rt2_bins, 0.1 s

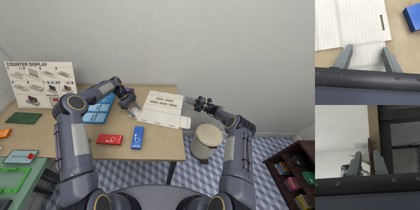R 727 -191 806, 49 87 1, 1 0 -100, 24. L 589 155 818, -25 -52 -82, -90 43 0, 59. Base. Head 2 47. Camera 52 1 1466, 68 2 -73, 3 -100 0

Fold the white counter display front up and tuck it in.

0 130 132 127 128 128 128 200 128 128 128 128 128 128 117 128 128 128 128 128
